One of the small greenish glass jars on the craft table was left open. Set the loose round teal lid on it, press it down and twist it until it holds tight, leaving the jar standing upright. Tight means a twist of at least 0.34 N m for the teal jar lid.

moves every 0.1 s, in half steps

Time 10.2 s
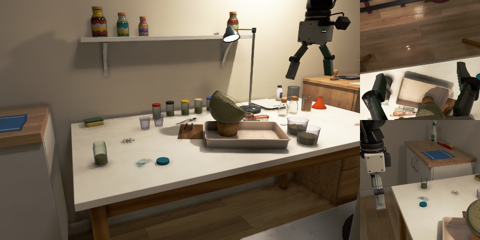C517 R595529446500600500407500463126e577408338

R500500500500500500460
R486502504500492500460
R468502509500482500460
R442506518500470500460
R418508526500462500467
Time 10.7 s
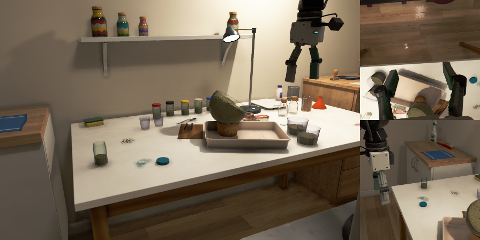C517 R588530448500600500412500452081e576408339

R397512532500456500500
R383514536500454500500
R378518536500452500500
R376520537500452503500
R376522537500452503500
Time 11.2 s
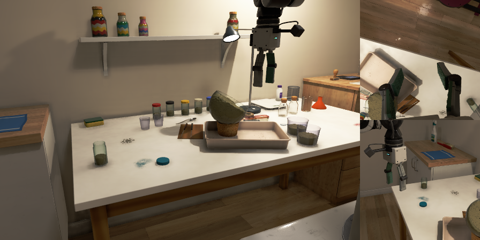C517 R561533456500600500436500423069e570410347

R376524537500452503500
R376528537500452500500
R378532539500452500500
R379536537501452501500
R380538536500452503500
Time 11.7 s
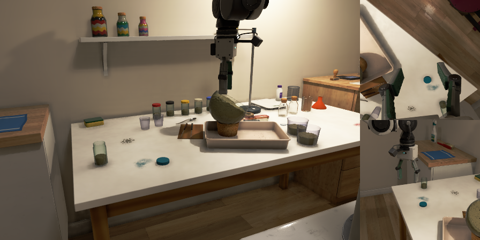C517 R536539464501600500465500406069e561416359

R382542534500452503500
R383546536501452501500
R386554535501452501500
R389560535500452500500
R393568534499452501500
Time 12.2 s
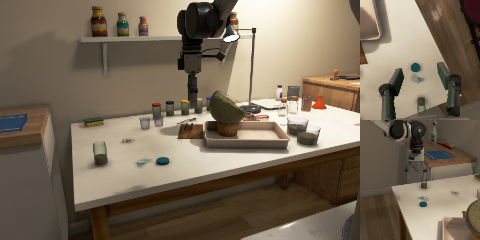C517 R510551472500600500503500400069e548426372

R397574532499452501500
R405582529501452501500
R412592527501452501500
R425602522501452501500
R436610518501452501500
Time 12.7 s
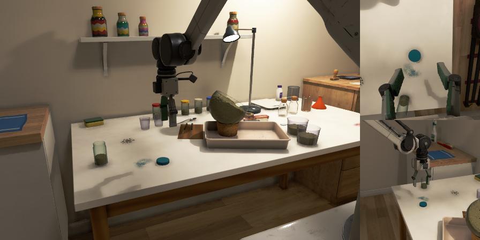C517 R489570478500600500540500408069e535442385

R453612514500454500500
R468606509500456500500
R482588505499460501500
R492566503500466503500
R497542503501476501500
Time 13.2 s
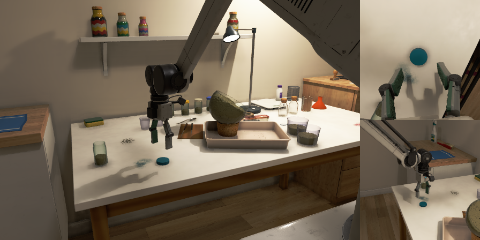C517 R482592480500600500568500426069e528457394

R500520500
R500506500500496500500
hold
hold
R500504500
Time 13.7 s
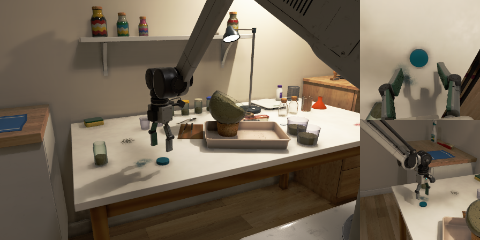C517 R482595480500600500572500430069e527458395

R503520503
R503542505
R503556508
R502560507500500500494
R502552504
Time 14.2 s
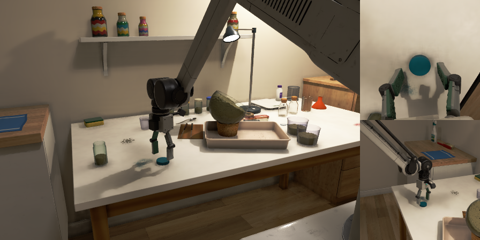C517 R482605481500600500572500430065e526465398

R501542501500500500491
R500526500
R500516500
hold
hold
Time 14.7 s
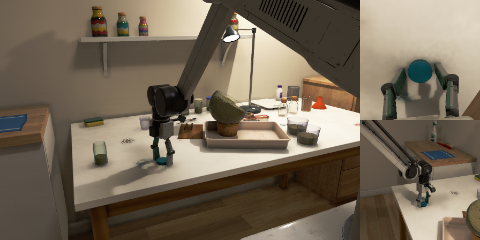C517 R482610482500600500572500430060e525469400

hold
R500500500500500500460
R500500500500500500460
R500500500500500500460
R500500500500500500460
R500500500500500500490
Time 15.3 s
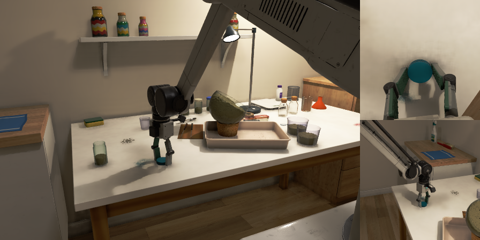C517 R482610482500600500572500430047e525469400

R500500500500500500490
R500500500500500500490
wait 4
R496480499500496500500
R487458499500494500500
R469436499500490500500
R448428499500488500500
R423430499500488500500
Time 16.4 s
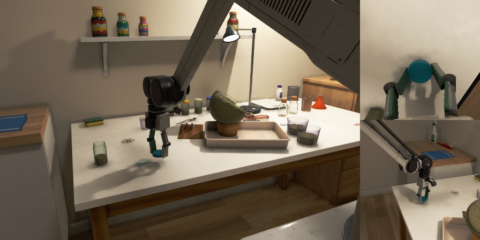C517 R479602482500600500575500433047e524464397

R406436497500488500500
R395446498500488500500
R389454498501486501500
R387462499501486501500
R385468497501486501500
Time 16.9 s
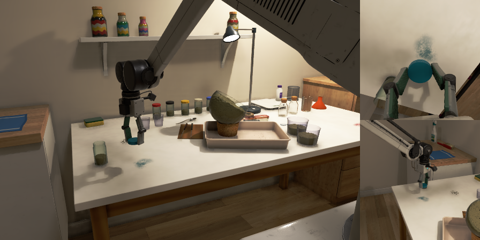C517 R457589481500600500581499441047e516465392

R382474497501488501500
R385480497501488501500
R395486498501488501500
R408494499500488500500
R432500499500490503500
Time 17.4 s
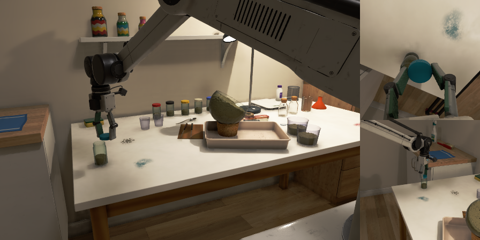C517 R431583481501600500586499450047e505476390

R453506499500492503500
R476504500
R490504499500498500500
hold
hold
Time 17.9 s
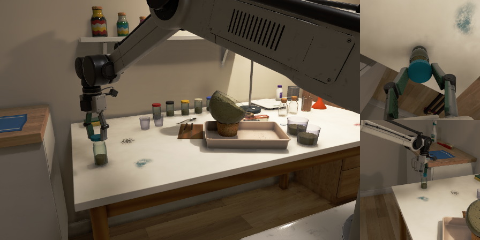C517 R423584480500600500589500454047e502481390

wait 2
R502502504
R502506507
R503510508
R502512507
R502512504
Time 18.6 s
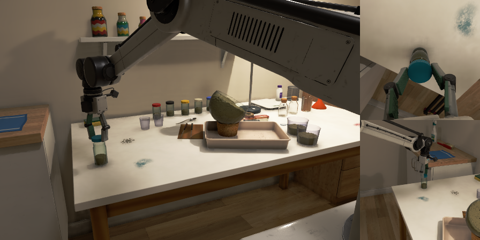C517 R424586482500600500589500454047e502483391

R500512503
R500512500
R500512500
R500512500
R500512500
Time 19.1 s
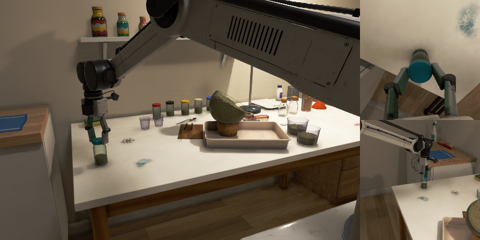C517 R424588482500600500589500454047e502485391

R500512500
R500512500
R500510500
R500500500
hold
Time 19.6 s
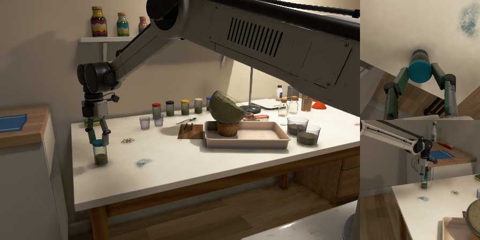C517 R424590482500600500589500454047e502486392

hold
hold
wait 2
R500504500500510500500
R500508500500522500500
R500510500500548500500
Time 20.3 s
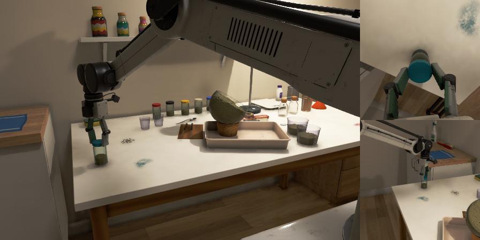C517 R424590482500600500587500451047e502486392

R500510500500572500500
R500510500500598500500
R500510500500616500500
R500510500500628500500
R500510500500630500500
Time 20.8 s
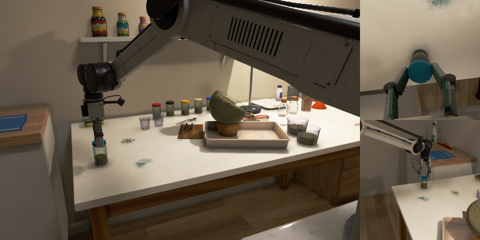C517 R424590482500600500538500408047e502486392

R500510500500630500500
R500510500500630500500
R499510501500632500500
R499510501500632500500
R499510501500630500500
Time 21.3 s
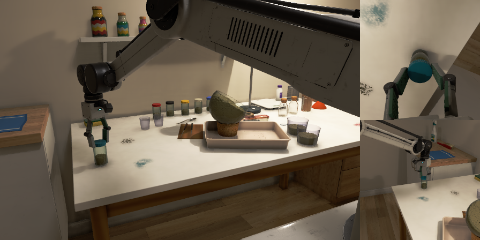C517 R424590482500600500434500425047e502486392

R501510501500630500500
R501510501500630500500
R501510501500632500500
R500510500500632500500
R500510500500630500500
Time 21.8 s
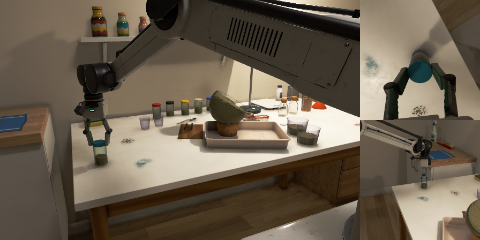C517 R424590482500600500401500517047e502486392

R501510501500630500500
R501510501500630500500
R501510501500632500500
R501510501500628500500
R500510500500610500500
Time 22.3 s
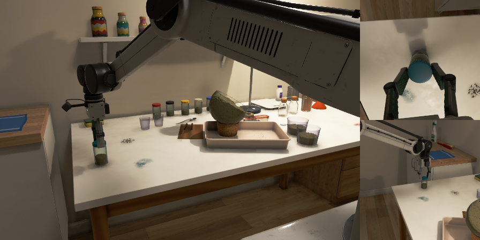C517 R424590482500600500453500588047e502486392

R500510500500588500500
R500510500499554499500
hold
hold
R500510500500502500500
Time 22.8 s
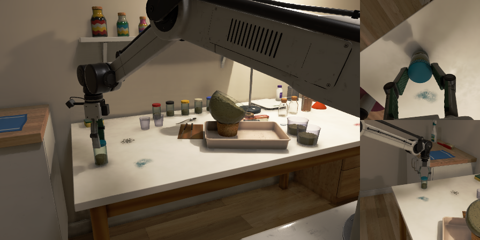C517 R424591482500600500501500600047e502487392

hold
R500508500500500500515
R500498500500500500510
R500482500
R500466500
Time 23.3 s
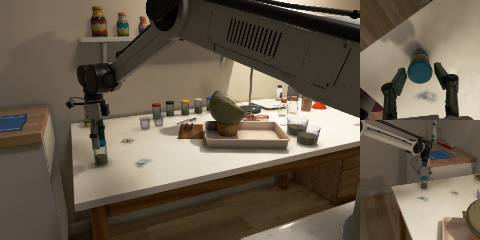C517 R424590482500600500501500600058e502486392

R500466500
R500476500
hold
hold
R500502500500500500460
